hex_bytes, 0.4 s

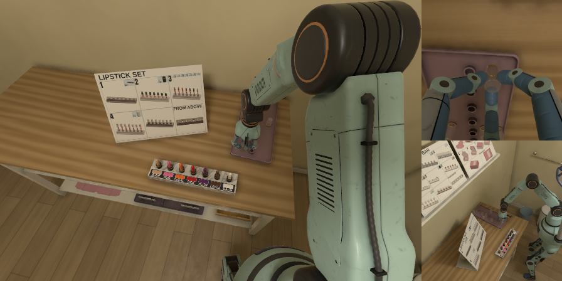R 135 674 433, 0 100 0, -75 0 67, 15, tips 0 -15 146, 14 9 146, -14 8 146. Base. Head -3 56. Camera 746, 0 83 56, 100 0 0

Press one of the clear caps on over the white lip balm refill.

978794596800800800FF6800800800800800800800800800800800800800800
